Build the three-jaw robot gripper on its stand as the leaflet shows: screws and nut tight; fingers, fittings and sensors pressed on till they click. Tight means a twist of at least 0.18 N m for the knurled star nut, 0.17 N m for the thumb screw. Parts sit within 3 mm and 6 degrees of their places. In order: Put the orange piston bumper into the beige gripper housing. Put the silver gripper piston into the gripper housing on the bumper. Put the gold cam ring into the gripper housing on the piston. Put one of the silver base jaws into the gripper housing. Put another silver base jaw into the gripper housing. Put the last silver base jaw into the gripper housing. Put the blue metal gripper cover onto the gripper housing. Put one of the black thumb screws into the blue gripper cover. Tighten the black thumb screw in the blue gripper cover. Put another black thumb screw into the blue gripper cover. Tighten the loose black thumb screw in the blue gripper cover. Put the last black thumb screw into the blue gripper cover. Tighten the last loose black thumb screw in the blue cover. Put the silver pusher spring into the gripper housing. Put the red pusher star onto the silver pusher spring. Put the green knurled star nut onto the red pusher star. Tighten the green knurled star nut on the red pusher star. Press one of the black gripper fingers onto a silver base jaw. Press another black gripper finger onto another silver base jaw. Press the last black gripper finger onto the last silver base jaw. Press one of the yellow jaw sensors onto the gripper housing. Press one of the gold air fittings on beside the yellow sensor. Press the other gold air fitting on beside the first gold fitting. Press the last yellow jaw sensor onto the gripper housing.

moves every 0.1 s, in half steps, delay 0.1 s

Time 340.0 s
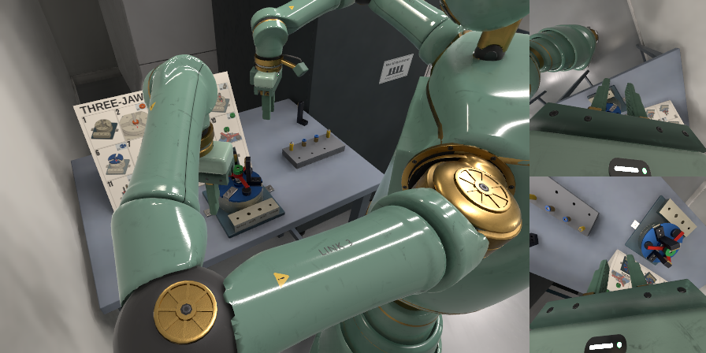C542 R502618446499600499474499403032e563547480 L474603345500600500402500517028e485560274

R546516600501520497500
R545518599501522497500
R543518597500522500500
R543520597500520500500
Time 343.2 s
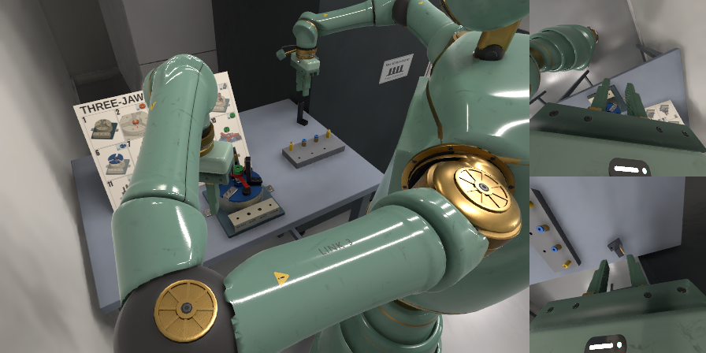C542 R533640518500600500465500594032e600566498 L474603345500600500402500517028e485560274

R499502504500588500500
R501506502500588500500
R501506502500590500500
R500506500500586500500
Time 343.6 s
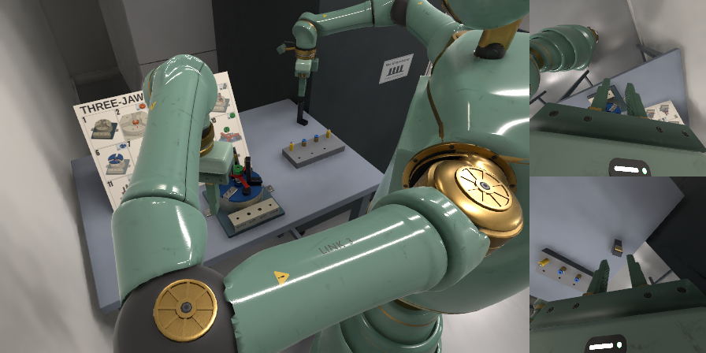C542 R533641519500600500529500596032e599566498 L474603345500600500402500517028e485560274

R500514500500568500500
R500518500500548500500
R500514500500526500500
hold
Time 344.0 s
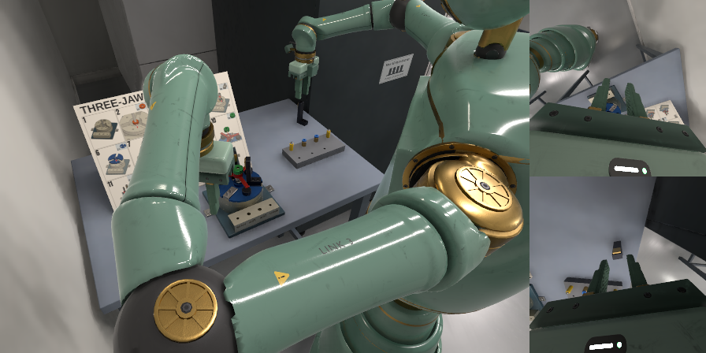C542 R533644519500600500568500573032e599568498 L474603345500600500402500517028e485560274

hold
hold
hold
R501510497
R503520497
